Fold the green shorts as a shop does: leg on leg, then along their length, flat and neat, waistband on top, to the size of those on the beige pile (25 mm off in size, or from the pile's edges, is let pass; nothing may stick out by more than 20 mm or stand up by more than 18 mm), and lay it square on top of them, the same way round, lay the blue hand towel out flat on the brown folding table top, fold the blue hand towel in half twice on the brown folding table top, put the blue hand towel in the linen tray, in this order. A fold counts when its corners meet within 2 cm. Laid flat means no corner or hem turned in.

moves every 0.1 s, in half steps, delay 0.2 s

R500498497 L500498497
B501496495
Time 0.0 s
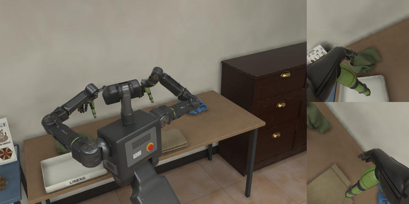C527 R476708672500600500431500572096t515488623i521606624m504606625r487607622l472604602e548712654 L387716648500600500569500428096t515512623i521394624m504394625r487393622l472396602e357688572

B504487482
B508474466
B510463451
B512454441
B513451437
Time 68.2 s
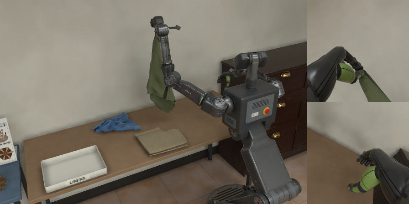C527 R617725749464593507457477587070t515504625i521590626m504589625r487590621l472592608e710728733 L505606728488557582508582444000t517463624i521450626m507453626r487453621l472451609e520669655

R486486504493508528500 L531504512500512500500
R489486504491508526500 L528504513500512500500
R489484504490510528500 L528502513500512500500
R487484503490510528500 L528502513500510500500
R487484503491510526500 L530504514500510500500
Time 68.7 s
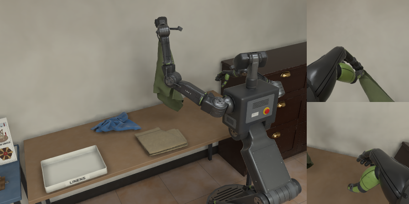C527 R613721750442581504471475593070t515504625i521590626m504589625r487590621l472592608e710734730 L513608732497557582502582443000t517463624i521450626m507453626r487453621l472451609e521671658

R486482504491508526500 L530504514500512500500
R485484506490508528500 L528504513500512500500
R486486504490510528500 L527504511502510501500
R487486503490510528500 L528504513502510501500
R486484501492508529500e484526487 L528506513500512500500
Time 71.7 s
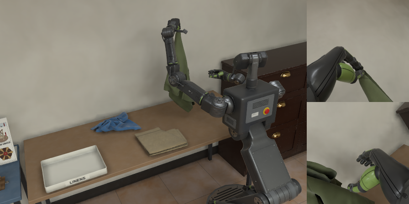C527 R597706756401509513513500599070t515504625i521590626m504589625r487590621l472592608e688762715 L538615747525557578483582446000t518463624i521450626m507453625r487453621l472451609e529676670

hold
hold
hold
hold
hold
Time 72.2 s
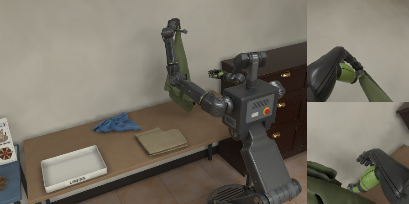C527 R597706756401509513513500599070t515504625i521590626m504589625r487590621l472592608e688762715 L538615747525557578483582446000t518463624i521450626m507453625r487453621l472451609e529676670

hold
hold
hold
hold
hold
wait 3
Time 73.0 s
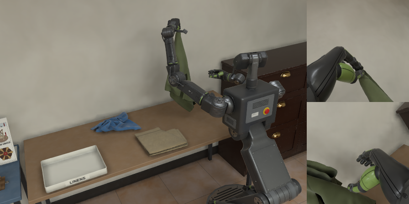C527 R597706756401509513513500599070t515504625i521590626m504589625r487590621l472592608e688762715 L538615747525557578483582446000t518463624i521450626m507453625r487453621l472451609e529676670

hold
R486494501t500502500i500499500m500498500r500497500l500498501
R471488504500498500500t500504500m500499500l500497501
R457486506500496497500t500515500i500493500m500496500e465480521
R447484508500494497500t500504500i500498500m500499500
R442484512500494497500t500514499i500492500m500494499
R440486513500494497500t500493500i500501500m500499500
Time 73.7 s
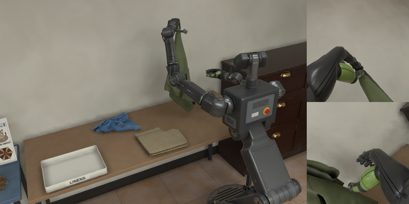C527 R592704757401509512512500599067t515507625i521589626m504588625r487587621l472589609e683760718 L538615747525557578483582446000t518463624i521450626m507453625r487453621l472451609e529676670

R443488513500494497500t500493500m500501500
R450488511500494497500e466472519
R451490507500494497500m500501500e477466525
R453492503500494497500e484464526
R458496502e487466523
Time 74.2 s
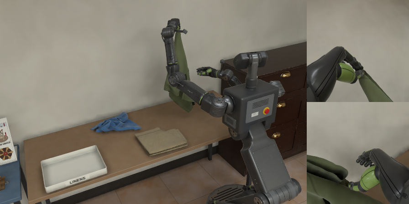C527 R574701761401513506506500600063t515508625i521586626m504586625r487587621l472589609e671753723 L538615747525557578483582446000t518463624i521450626m507453625r487453621l472451609e528676670

R462498503e488470518
R465498502e489470517
R469498500e489472514
R473500499 L503496497
R477502497
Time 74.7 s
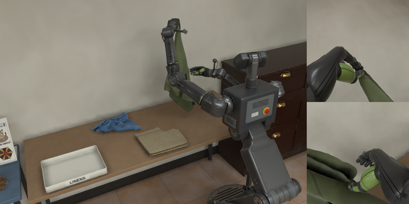C527 R562701762401514503503500600064t515507625i521586626m504586625r487587621l472589609e667744729 L538615747525557578483582446000t518463624i521450626m507453625r487453621l472451609e528676670

R481502495
R487500497
hold
R501498498
hold
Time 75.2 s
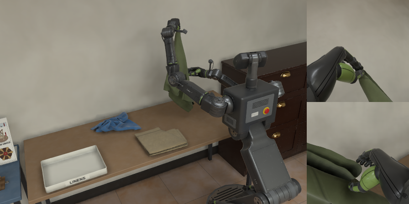C527 R555702762401514503503500600064t515507625i521586626m504586625r487587621l472589609e662742729 L538615747525557578483582446000t518463624i521450626m507453625r487453621l472451609e528676670

hold
hold
hold
hold
hold
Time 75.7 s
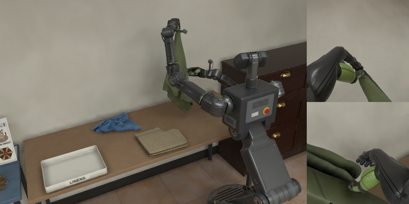C527 R555702762401514503503500600064t515507625i521586626m504586625r487587621l472589609e662742729 L538615747525557578483582446000t518463624i521450626m507453625r487453621l472451609e528676670

hold
hold
hold
hold
hold
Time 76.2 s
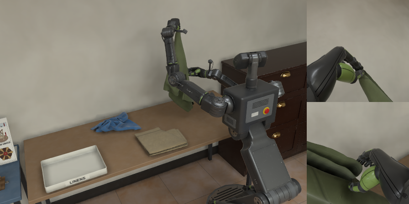C527 R555702762401514503503500600064t515507625i521586626m504586625r487587621l472589609e662742729 L538615747525557578483582446000t518463624i521450626m507453625r487453621l472451609e528676670

hold
hold
hold
hold
hold
